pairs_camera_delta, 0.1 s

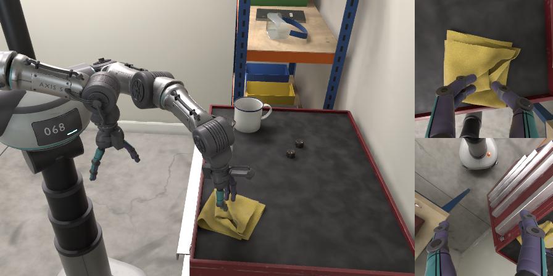R -193 59 756, -1 82 57, 76 -37 54, 83, tips 0 -50 96, 8 49 97, -8 49 97. L 43 138 779, 18 81 55, -35 58 -74, 18, tips 0 15 96, 8 -14 97, -8 -14 96. Camera 1573, 1 -82 -57

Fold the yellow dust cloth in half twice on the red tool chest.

R: position x=+0 y=+0 z=+0 | L: position x=+0 y=+1 z=-1 rotation rx=+0.0 ry=+1.5 rz=+0.5 grip=-1 thumb thumb_x=+0 thumb_y=+0 thumb_z=+0 index index_x=+0 index_y=+0 index_z=+0 middle middle_x=+0 middle_y=+0 middle_z=+0
